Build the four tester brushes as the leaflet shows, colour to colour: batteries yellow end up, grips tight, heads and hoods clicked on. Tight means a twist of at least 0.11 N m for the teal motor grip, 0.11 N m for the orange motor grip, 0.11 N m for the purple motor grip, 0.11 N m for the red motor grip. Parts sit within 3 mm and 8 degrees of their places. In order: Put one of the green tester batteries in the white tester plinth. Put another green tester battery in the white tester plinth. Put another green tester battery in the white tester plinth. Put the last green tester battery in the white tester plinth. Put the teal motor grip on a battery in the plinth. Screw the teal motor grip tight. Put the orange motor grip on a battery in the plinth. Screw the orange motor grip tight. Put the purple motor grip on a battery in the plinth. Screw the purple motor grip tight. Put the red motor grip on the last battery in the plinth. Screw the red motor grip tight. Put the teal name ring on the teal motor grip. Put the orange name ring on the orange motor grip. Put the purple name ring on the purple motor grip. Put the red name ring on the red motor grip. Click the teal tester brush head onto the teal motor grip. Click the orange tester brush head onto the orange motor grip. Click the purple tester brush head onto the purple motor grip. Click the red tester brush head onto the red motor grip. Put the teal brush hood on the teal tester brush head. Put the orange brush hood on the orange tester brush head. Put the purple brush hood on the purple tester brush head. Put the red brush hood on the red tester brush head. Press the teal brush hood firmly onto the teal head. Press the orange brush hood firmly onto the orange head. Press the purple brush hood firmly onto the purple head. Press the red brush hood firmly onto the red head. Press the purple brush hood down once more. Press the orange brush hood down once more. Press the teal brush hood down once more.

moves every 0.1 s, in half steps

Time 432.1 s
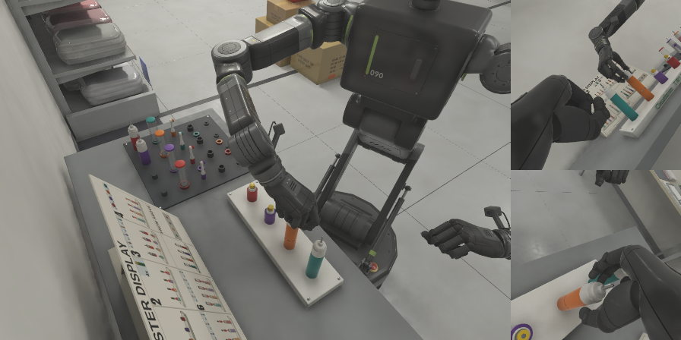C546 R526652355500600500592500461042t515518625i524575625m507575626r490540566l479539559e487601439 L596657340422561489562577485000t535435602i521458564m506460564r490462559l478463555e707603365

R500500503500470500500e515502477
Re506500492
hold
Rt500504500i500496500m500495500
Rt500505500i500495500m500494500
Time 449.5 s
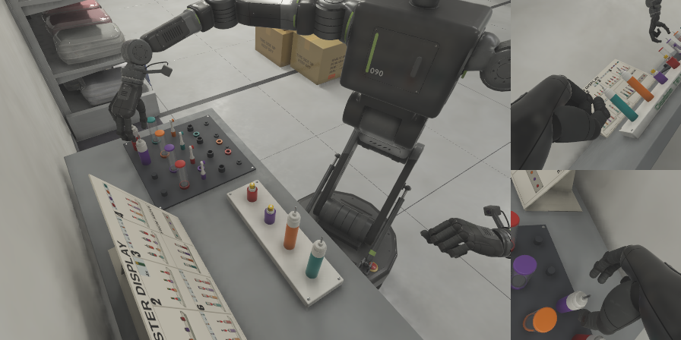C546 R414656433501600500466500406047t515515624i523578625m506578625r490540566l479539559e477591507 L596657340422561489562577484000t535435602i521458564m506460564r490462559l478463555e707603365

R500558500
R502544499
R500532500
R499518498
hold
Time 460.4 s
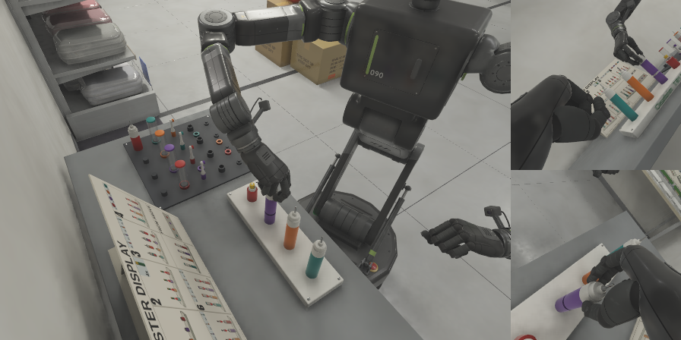C546 R513651374502600498578497437023t515528624i524565625m506565625r490543556l478542550e476592462 L596657340422561489562577484000t535435602i521458564m506460564r490462559l478463555e707603365

R498502501499540498500e495482525
R498502501499540498500e495482522
R498502501500538500500e495480517
R498502501500538500500e497476513
R498502501500540500500
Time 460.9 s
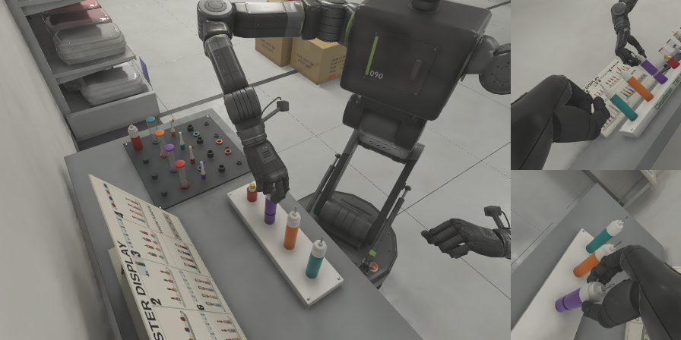C546 R513651374501600497552497415023t515528624i524565625m506565625r490543556l478542550e474586467 L596657340422561489562577484000t535435602i521458564m506460564r490462559l478463555e707603365

R498502501500540500500
R500502503500540500500
R500502503499540498500
R498502501499540498500
R498502501500540500500
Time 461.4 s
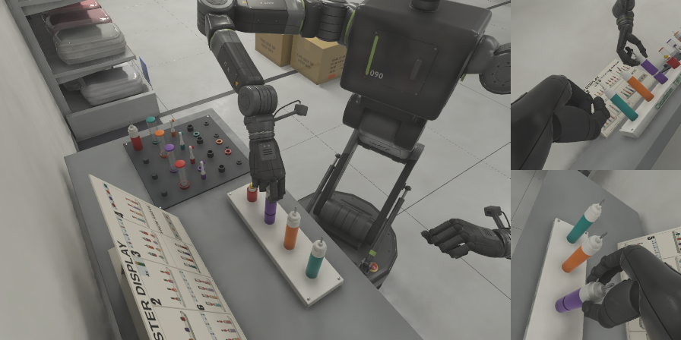C546 R512651374500600496519496402023t515528624i524565625m506565625r490543556l478542550e475581468 L596657340421561489562577484000t535435602i521458564m506460564r490462559l478463555e707603365

R500502503500538500500
R498502501500538500500
R497502503500540500500
R497502503500540500500
R498502501500540500500
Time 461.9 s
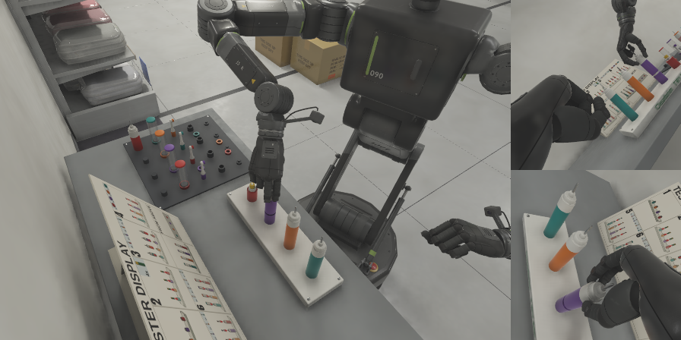C546 R512651374499600497484496401023t515528624i524565625m506565625r490543556l478542550e475584466 L596657340421561489562577485000t535435602i521458564m506460564r490462559l478463555e707603365

R498502501500540500500
R500502503500540500500e507504474
R500502503500540500500e509502470
R498504501501540502500
R498504501501538502500
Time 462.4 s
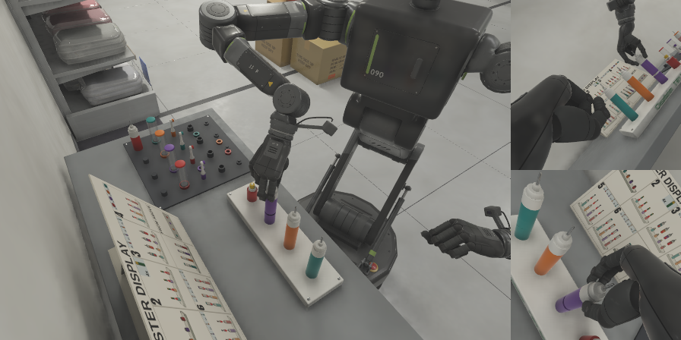C546 R512651375498600497451497413022t515528624i524565625m506565625r490543556l478542550e476586459 L596657340421561489562577485000t535435602i521458564m506460564r490462559l478463555e707603365

R498502501500538500500
R498502501500540500500
R500502503500540500500
R500502503500540500500e515502462
R498502501500538500500e517500460
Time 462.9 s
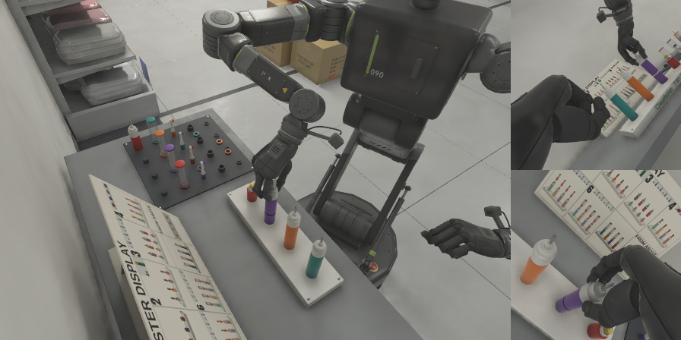C546 R512651375497600498424496435022t515528624i524565625m506565625r490543556l478542550e480587451 L596657340422561489562577485000t535435602i521458564m506460564r490462559l478463555e707603365

R498502501501538502500
R500502503501540502500
R498502501500540500500
R498502501502540499500
R500502503502540499500
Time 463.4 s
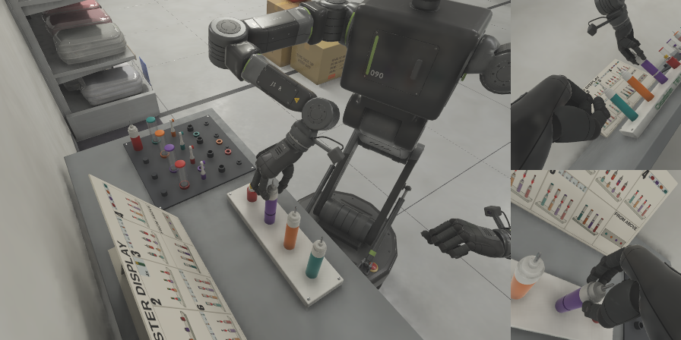C546 R512651376497600499406497465023t515528624i524565625m506565625r490543556l478542550e484589442 L596657340422561489562577484000t535435602i521458564m506460564r490462559l478463555e707603365

R498502501500538500500e520504468
R498502501500538500500e522486467
R498502501500538500500e523470465
R498502501500532500500e522468470
R498500501500524500500e519472476
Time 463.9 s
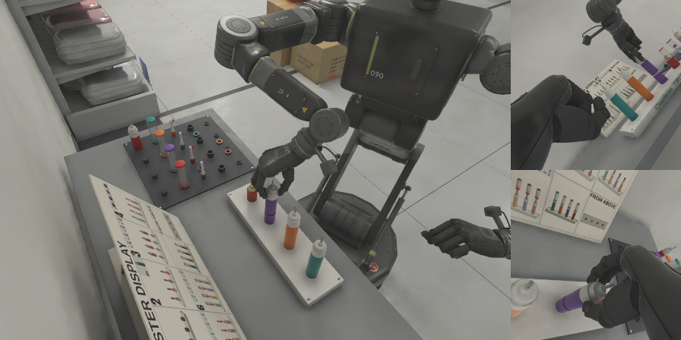C546 R512651376496600500400496496023t515528624i524565625m506565625r490543556l478542550e489585434 L596657340421561489562577485000t535435602i521458564m506460564r490462559l478463555e707603365

Ri499491497m500493498e513482487
R498502501502504499500
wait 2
Rt501511497i499494498m500495498
Rt500504499i499498499m500498499
Rt500499500i500501500m500501500
Rt500499500i500501500m500501500
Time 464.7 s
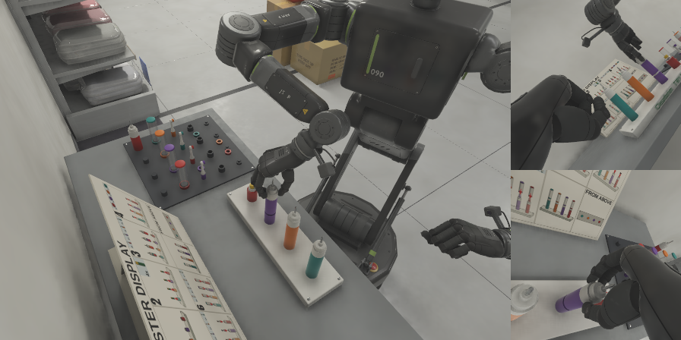C546 R512651376497600501400497499025t514526625i524566625m506566625r490543556l478542550e491583433 L596657340421561489562577485000t535435602i521458564m506460564r490462559l478463555e707603365

Rt500498500i500502500m500502500
R500500503t500498500i500502500m500502500
Rt501495500i500506500m500506500r500499501l500499501
Rt501493500i500507500m500508500r500497503l501497503
Rt501495500r500498506l500499504
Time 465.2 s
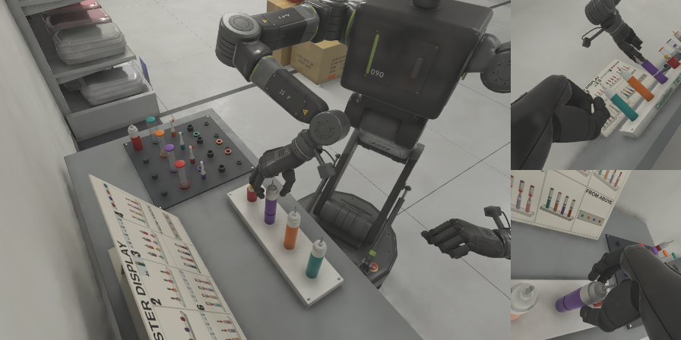C546 R512652376497600501400497499039t515519625i524573625m506573625r490540558l478540553e491583433 L596657340422561489562577485000t535435602i521458564m506460564r490462559l478463555e707603365

Ri500503500l501498504
Rl501499505
Rr500500502
R498498501500498500500r500500502l500500503
R497498503500488497500r500500502
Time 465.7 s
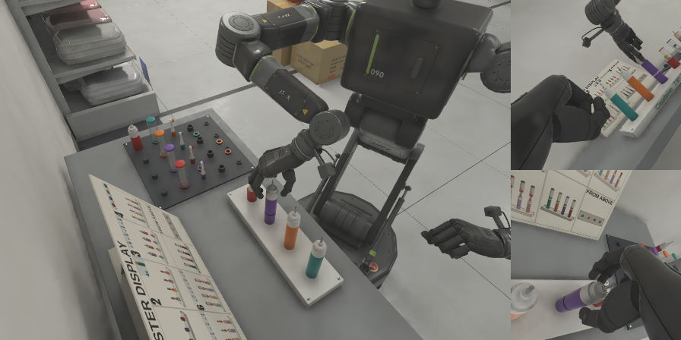C546 R512652376497600501400497498042t515518625i524575625m506575625r490540564l479539559e491583433 L596657340422561489562577485000t535435602i521458564m506460564r490462559l478463555e707603365

R497496503498476494500r500500502
R497496503499464496500r500500502l500500501
R497498503500450497500
R498498501499426498500e469482554
R498498501499406498500e461480573
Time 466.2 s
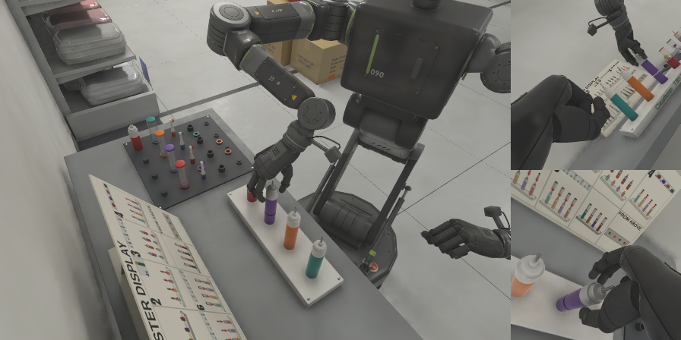C546 R511651375500600500412500452042t515518625i524575625m506575625r490540566l478539560e485581442 L596657340421561489562577485000t535435602i521458564m506460564r490462559l478463555e707603365

R500498503500396500500e459486585
R500498503500392500500e464492589
R500496503499394498500e473492581
R498496501499400498500e482484566
R497502503499416498500e492476540
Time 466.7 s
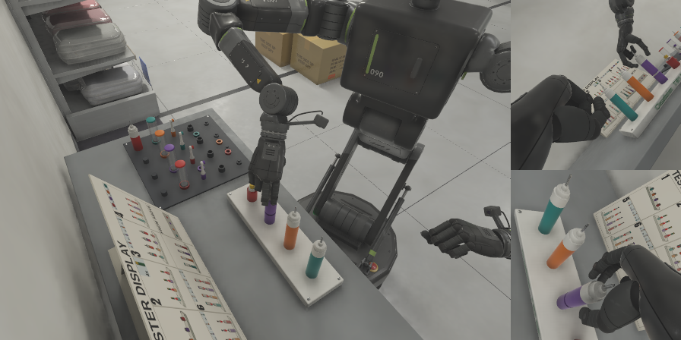C546 R512651374499600501486501401042t515518625i524575625m506575625r490540566l478539560e477577461 L596657340421561489562577484000t535435602i521458564m506460564r490462559l478463555e707603365

R497496500497430497500e499472521 Le499500498
R498500501499440498500e502480509 Le500502500
R497496500499442498500e501492504 Le500500500
R497498500500444500500e495522504
R498500501500444500500e489556509
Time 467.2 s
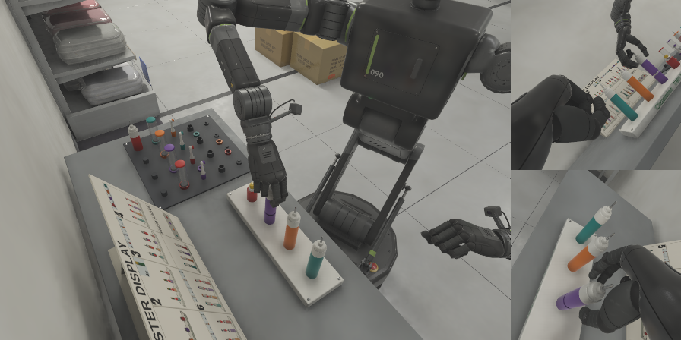C546 R512651374500600501539501408042t515518625i524575625m506575625r490540566l478539560e476575464 L596657340421561489562577485000t535435602i521458564m506460564r490462559l478463555e707603365

R500498503499444498500e489574506
R500500503499436498500e495584497
R498498501500420500500e505576475
R498498501500412500500e513552453
R501500502499424498500e515528449
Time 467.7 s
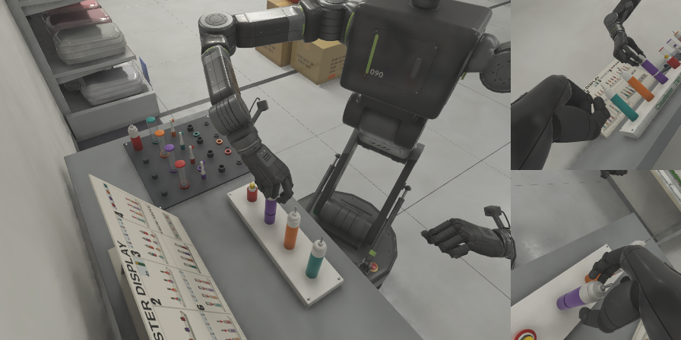C546 R513651374500600500587500451042t515518625i524575625m506575625r490540566l478539560e476592460 L596657340422561489562577485000t535435602i521458564m506460564r490462559l478463555e707603365

R501502502499444498500e513514459
R500496500498470501500e509504477
Re504500492
hold
Rt500504500i500497500m500497500
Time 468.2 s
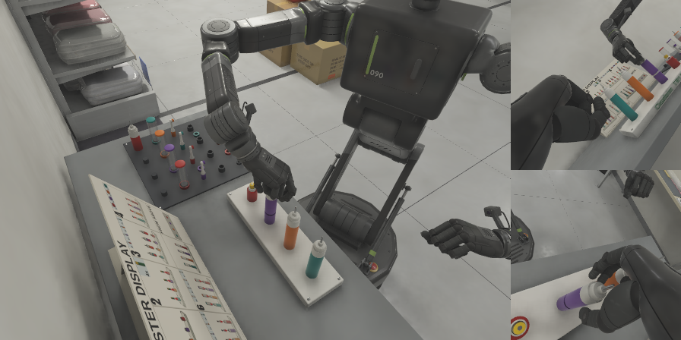C546 R514651374500600500595500468042t515518625i524575625m506575625r490540566l478539560e478594455 L596657340422561489562577485000t535435602i521458564m506460564r490462559l478463555e707603365

Rt500505500i500496500m500495500
Rt500505500
Rt500505500i500496500m500495500
Rt500505500i500496500m500495500
Rt500505500m500495500
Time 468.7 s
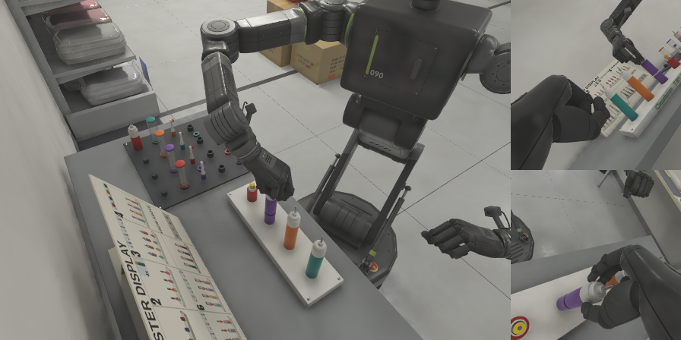C546 R514651374500600500595500468027t515526625i524568625m506567625r490540566l478539560e478594455 L596657340422561489562577485000t535435602i521458564m506460564r490462559l478463555e707603365

Rt500505500i500496500m500495500
Rt499500500m501500500
R500498503500506500500i500499501m500501500
R500498503500520500500t500507498i499499500m500497499l500500499
R498500501500540500500t501514497i499497499m500493498r500500497l501500498
R498498501500562500500t502515496i499495498m500492497l501500497
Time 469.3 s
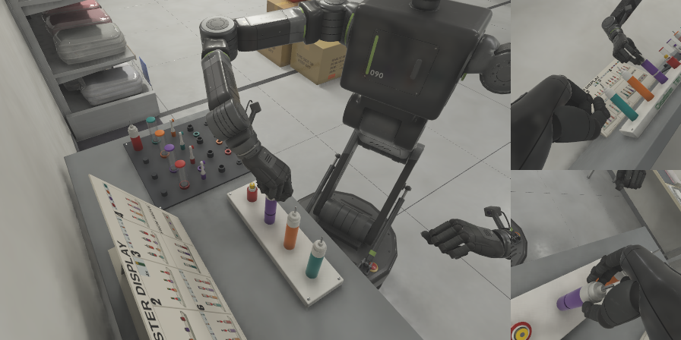C546 R513651374500600500589500454024t515527624i524566625m506566625r490540565l479539559e477594458 L596657340422561489562577485000t535435602i521458564m506460564r490462559l478463555e707603365

R498498501500576500500t502512497i499496499m500494498r500500497e486470550
R500498503499578498500r500500497l501500497e489462543
R500498503497574500500
R498498501500572500500t501513497i499495499m499493498r500500497l501501498
R500498500500568500500t501514496i499494498m499492497r500501497l500500498e499488508
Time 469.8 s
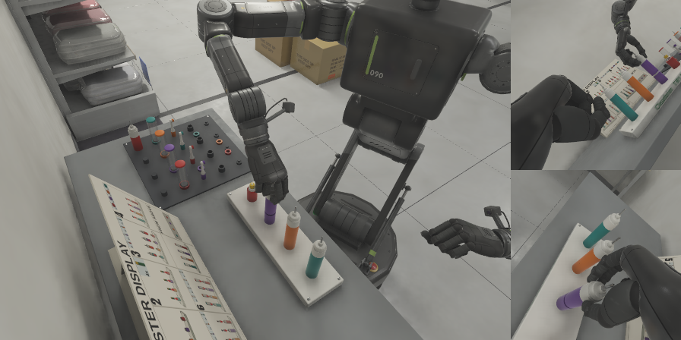C546 R512651374500600500541500409023t516528624i524567625m506566625r490540560l480539555e475585467 L596657340421561489562577484000t535435602i521458564m506460564r490462559l478463555e707603365

R500498500500568500500t501516496i499493498l500500498e498524507
R498498501500578500500t501514496i499494498r500501497l500501498e500536497
R497498500500586500500t502516495
R499498498500586500500i499493498m500492497r500501498l500501499
R499498498498588501500r500501499l500501499
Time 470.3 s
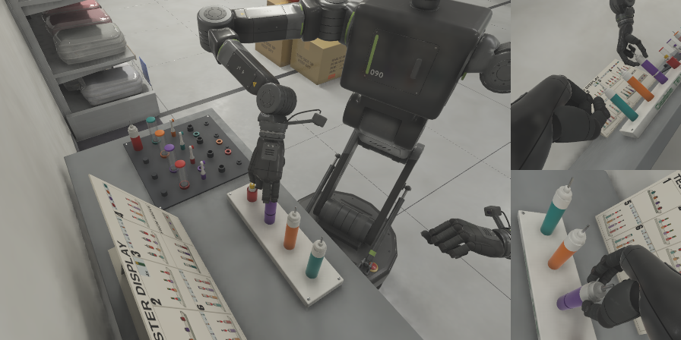C546 R512652375500600500474501404023t516528624i524566625m506565625r490541557l479540552e475591464 L596657340421561489562577484000t535435602i521458564m506460564r490462559l478463555e707603365

R497498500498588501500r500501499e519510435
R497498500500586500500e524506429
R497498500500588500500e529504422
R497498500501588502500e535500420
R497498500503588500500e538504423
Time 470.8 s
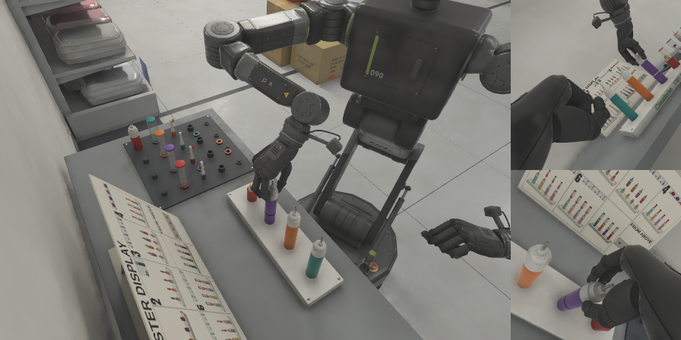C546 R512652375500600499413500450023t515528624i524566625m506565625r490542556l479541551e481593447 L596657340422561489562577485000t535435602i521458564m506460564r490462559l478463555e707603365

R497498500503582500500e538494430
R498498501501566502500e533478445
R498498501501546502500e527468460
R498498501502524499500e515478480
R497498503502508499500
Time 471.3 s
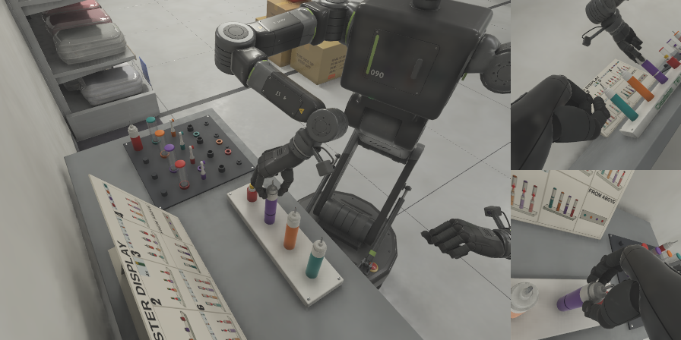C546 R512652376500600500400500499023t515528624i524565625m506565625r490542556l479541551e489589435 L596657340421561489562577485000t535435602i521458564m506460564r490462559l478463555e707603365

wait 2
Rt501511497i499497499m500495498r500501500
Rt500503500i500499500m500499500r500501500
Rt500499500i500501500m500501500r500499500
R498498501t500499500i500502500m500502500r500499500
Rt500499500i500502500m500502500
Rt500499500i500503500m500503500
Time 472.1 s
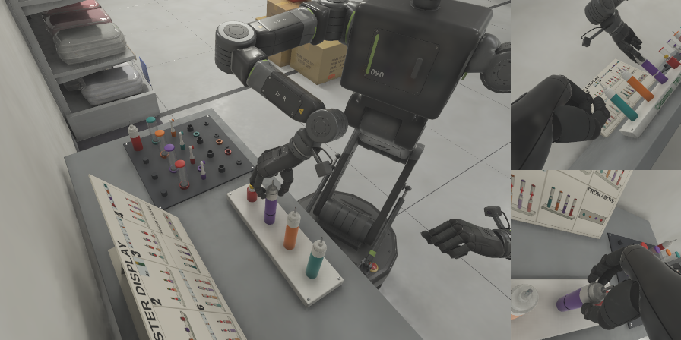C546 R512651376500600500400500499028t514525625i524568625m506567625r490542556l479541551e489589435 L596657340422561489562577485000t535435602i521458564m506460564r490462559l478463555e707603365

Rt500494499i500507500m500507500r500499502l500499501
Rt501492499m500507500r500498503l501497503
Rt501495500r500499506l500499505
Rl500499504
R500498503500498500500r500500503l500499503
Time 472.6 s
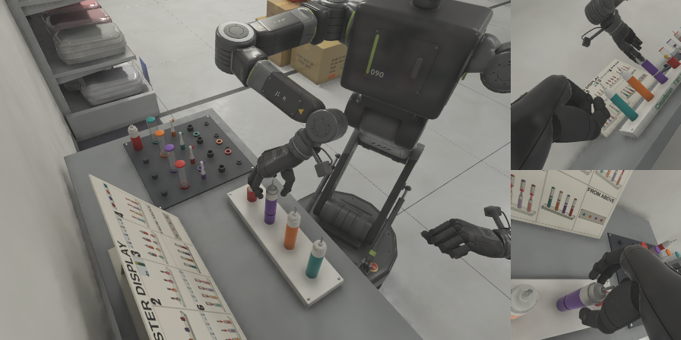C546 R512652376500600500400500499042t515518624i524574625m506575625r490540562l478539556e489589435 L596657340422561489562577485000t535435602i521458564m506460564r490462559l478463555e707603365

R498500501500486500500r500500502l500500502e497480503
R498500501500474500500r500500502l501500502e493466511
R498498501500460500500i500501501r500500502e485472523
R500496503499444498500r500500502l500500502
R498500504499422498500
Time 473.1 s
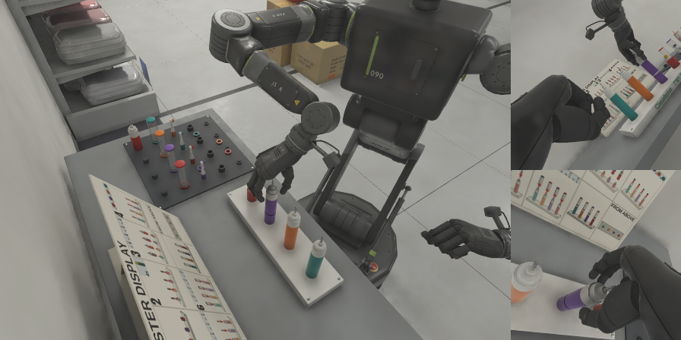C546 R512652375500600500407500464042t515518624i524575626m506575625r490540565l479539559e486584439 L596657340421561489562577485000t535435602i521458564m506460564r490462559l478463555e707603365

R498496501499404498500
R498498501500396500500
R500498503497394500500e467494589
R500498503499394498500e475490580
R500498503499400498500e484486562
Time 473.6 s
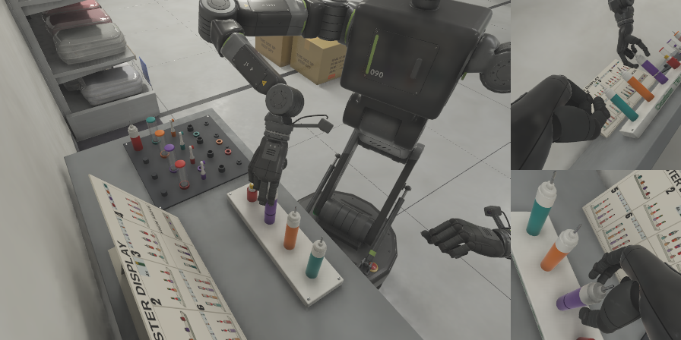C546 R512652374500600501473501404042t515518624i524575626m506575625r490540566l479539560e477581460 L596657340421561489562577484000t535435602i521458564m506460564r490462559l478463555e707603365

R498500501499416498500e492486540
R497496500499428498500
R497496500499434498500
R498500501499436498500
R497498500497436500500e495530504
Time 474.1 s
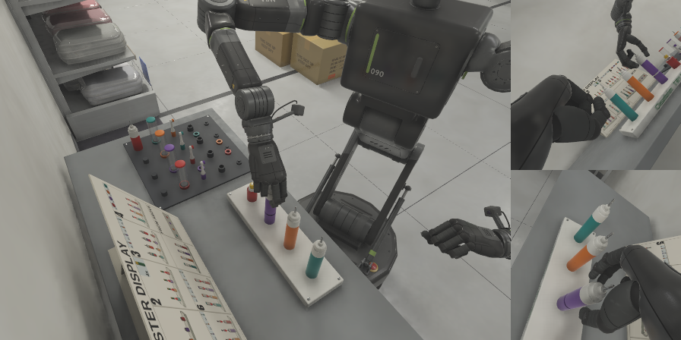C546 R513652374500600500536500407042t515518624i524575626m506575625r490540566l479539560e475579466 L596657340421561489562577485000t535435602i521458564m506460564r490462559l478463555e707603365

R498498501499436498500e496560501
R500500503500430500500e498582491
R498496501500418500500e508582472
R500504503500412500500
R500496500499424498500
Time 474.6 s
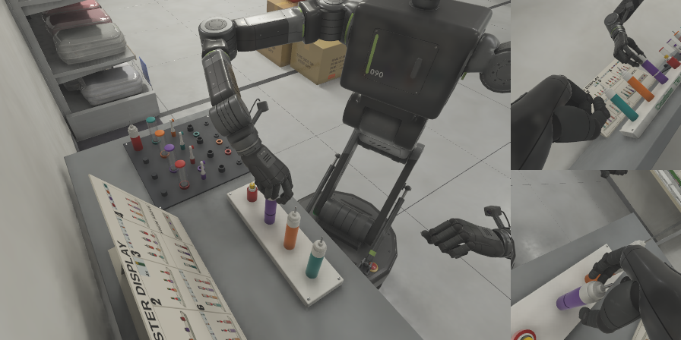C546 R513652374500600500587500451042t515518624i524575626m506575625r490540566l479539560e476596461 L596657340422561489562577484000t535435602i521458564m506460564r490462559l478463555e707603365

R501500502500444500500
R501498502500470500500
R500498503
hold
Rt500504500i500494500m500496500
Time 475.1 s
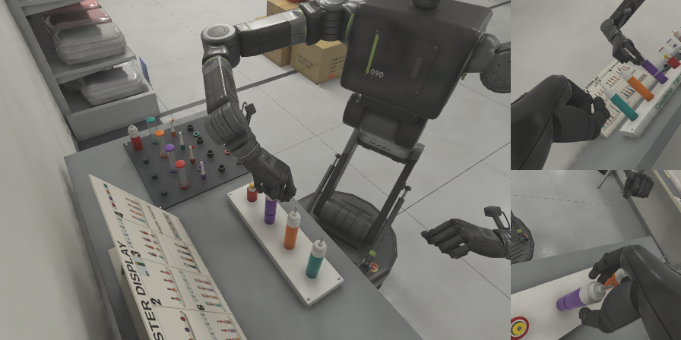C546 R514652374501600500595499468042t515518624i524575626m506575625r490540566l479539560e479598455 L596657340422561489562577485000t535435602i521458564m506460564r490462559l478463555e707603365

Rt500505500i500493500m500495500
Rt500505500i500493500m500495500
Rt500504500i500493500m500495500
Rt499504500i500493500m500495500
Rt499504500i500498499m500495500
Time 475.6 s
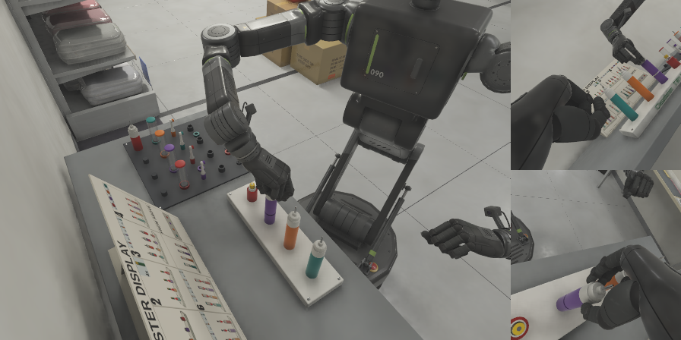C546 R514651374501600500595499468026t515525625i524566626m506566625r490540566l479539560e479598455 L596657340421561489562577485000t535435602i521458564m506460564r490462559l478463555e707603365

Rt500505500m500495500
Rt500501500i500496499m501500500
Rt500507499i499493499m500497499r500500499l500500499
Rt501511497i499491498m500495497r500500497l501500497
R500500503500506500500t501512497
R498500501500520500500i499491498m500495498r500500497l501501497
R497500503500540500500i498492498r500500497l501500497
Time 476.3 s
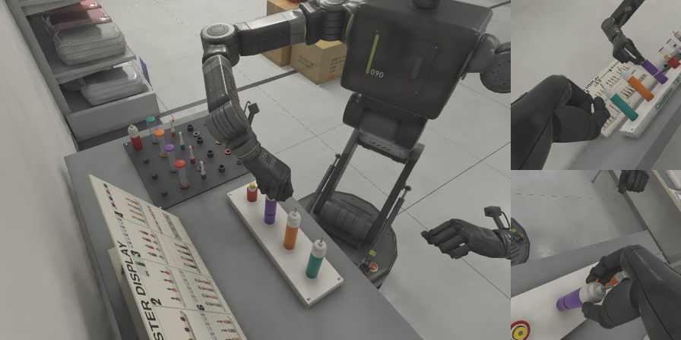C546 R514652374500600500591500459023t515527624i525564626m506565625r491540562l479539556e478598456 L596657340421561489562577485000t535435602i521458564m506460564r490462559l478463555e707603365

R497498503498564501500l500500498e482480548
R498498504498578501500t502513497i498491498m500494498r500500497l500500498e482470554
R497498503500580500500t502515496i498490497l500500498e487468544
R497498503499576498500m500493498r499501497l500501498
R498498501499574498500m499493497
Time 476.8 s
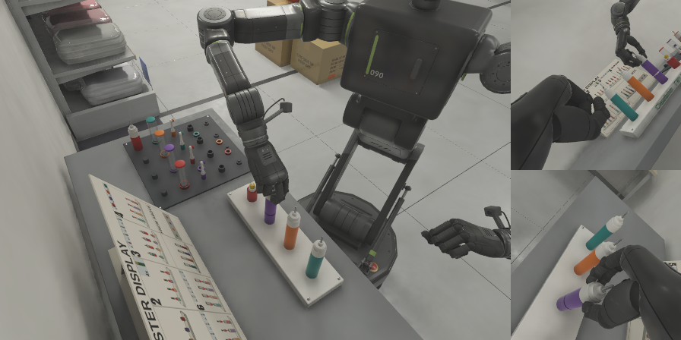C546 R513652374500600500545500411023t515527624i524564626m506565625r490541558l479540553e474591467 L596657340421561489562577484000t535435602i521458564m506460564r490462559l478463555e707603365

R498500504500572500500t502515496l500501499e497490513
R500500503501574502500r500501499l500501499e500502500
R498498501500578500500
R498498501500582500500
R498498501500586500500r500501499l500501499
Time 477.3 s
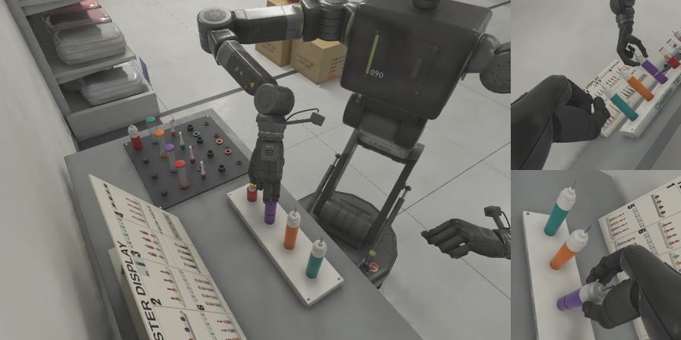C546 R512652374501600500478500402022t515527624i524564626m506565625r490542557l478541551e475592466 L596657340422561489562577485000t535435602i521458564m506460564r490462559l478463555e707603365

R498498501498588501500e514510445
R498498501500588500500e520508432
R498498501501586502500e525510426
R498498501501586502500e531512424
R498498501500586500500e535514425
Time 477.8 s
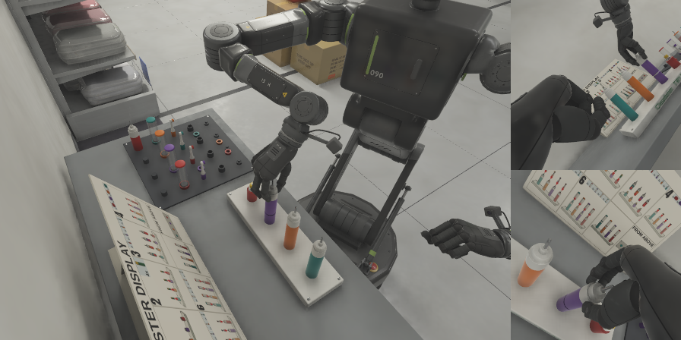C546 R512652375500600499415500447022t515527624i524564626m505564625r490542556l478542551e480595450 L596657340422561489562577484000t535435602i521458564m506460564r490462559l478463555e707603365

R500498503500586500500e537508428
R500498503502578499500e537484434
R498498501503562500500e531464446
R498498501501540502500e522466464
R498498501500520500500e512482483
